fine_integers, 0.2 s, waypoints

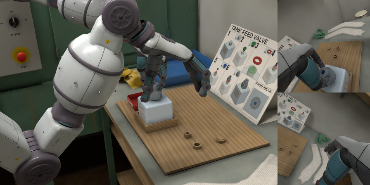R 600 -33 324, 1 0 -100, 100 0 1, 119, tips 21 -13 152, 30 130 154, 6 130 155. L 631 362 171, -1 0 -100, -80 60 0, 16, tips 21 -32 153, 23 -83 154, 9 -55 79. Base. Camera 388 -864 732, 13 89 -43, 98 -18 -7
60042,-3314,32400,22176,22156,38,11900,2127,-1346,15194,2996,12957,15361,572,13025,15452,63068,36154,17100,14071,-28019,1,1588,2140,-3237,15312,2287,-8256,15430,908,-5474,7889,0,0,0

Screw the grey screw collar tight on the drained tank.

60094,-3322,32397,22159,22149,68,11900,2126,-1344,15195,2996,12954,15362,572,13023,15453,63150,36021,16997,10676,-29426,86,79,2253,-4507,15012,2482,-7036,15129,909,-5476,7878,-1,14,0
